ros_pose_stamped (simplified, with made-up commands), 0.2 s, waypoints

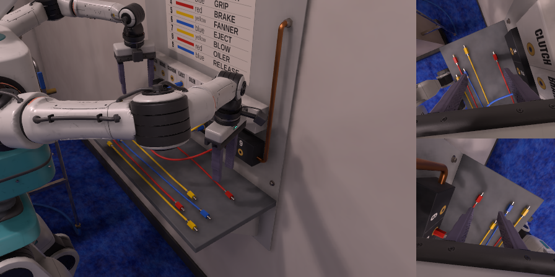R 504 -325 114, 3 7 -100, -94 -33 -5, 55. L 501 154 190, 3 14 -99, 97 -23 0, 84. Camera 7 -901 687, 52 67 -53, 80 -61 1
right_pose: {position: {x: 0.5035, y: -0.3251, z: 0.1141}, orientation: {x: -0.816, y: 0.577, z: 0.010, w: 0.039}}
right_gripper: {position: 0.0554}
left_pose: {position: {x: 0.5008, y: 0.1536, z: 0.1897}, orientation: {x: -0.783, y: -0.618, z: -0.056, w: 0.043}}
left_gripper: {position: 0.0844}

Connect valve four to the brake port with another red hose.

right_pose: {position: {x: 0.5052, y: -0.3255, z: 0.1051}, orientation: {x: -0.778, y: 0.626, z: 0.033, w: 0.046}}
left_pose: {position: {x: 0.5033, y: 0.1623, z: 0.1697}, orientation: {x: -0.753, y: -0.655, z: -0.053, w: 0.046}}
left_gripper: {position: 0.0874}
